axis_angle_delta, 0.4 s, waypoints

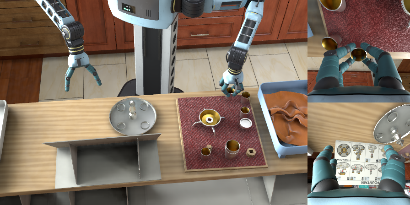R 519 -79 206, 38 27 -88, -58 82 0, 112, tips 19 -66 131, 19 66 131, -19 66 131, -19 -66 131. L 221 481 71, 0 0 -100, 45 -89 0, 9, tips 20 11 130, 19 -14 130, -19 -15 130, -19 14 130. Base. Camera 1494 602 1525, -58 -22 -78, -36 93 0

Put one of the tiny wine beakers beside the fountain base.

right position: -3.8 0.0 -5.6; rotation: 0.32 -0.23 0.92 26.7; thumb: 0.0 0.0 0.0; index: 0.0 0.0 0.0; middle: 0.0 0.0 0.0; ring: 0.0 0.0 0.0
left position: 7.9 -13.2 3.3; rotation: 0.39 0.42 0.82 0.3; gripper: 0.0; thumb: -0.1 -0.8 -0.3; index: 0.0 1.3 -0.5; middle: 0.0 1.4 -0.6; ring: 0.0 -1.3 -0.5
base: 0.0 0.0 0.0
